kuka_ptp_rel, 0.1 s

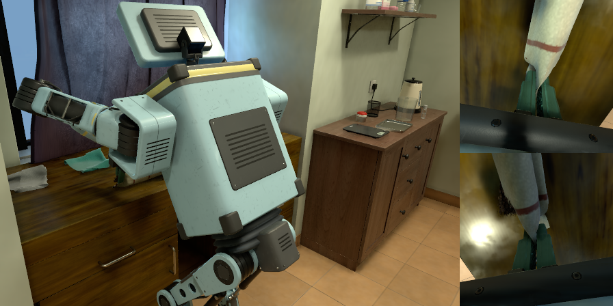R joints 138 24 -128 130 64 -61 21, 412 -114 803, 29 0 -96, 96 1 29, 4. L joints 135 27 -125 130 64 -65 19, 415 118 804, 29 0 -96, -96 0 -29, 5. Torso joints 366. Base. Camera -731 745 1399, 63 -69 -36, -73 -69 4

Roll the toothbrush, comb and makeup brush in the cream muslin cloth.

R: PTP_REL {A1 -0.19, A2 -0.38, A3 -0.03, A4 0.31, A5 0.59, A6 -0.43, A7 0.15}
R: GRIP(4.4)
L: PTP_REL {A1 -0.32, A2 0.57, A3 0.01, A4 0.55, A5 -0.08, A6 0.44, A7 0.06}
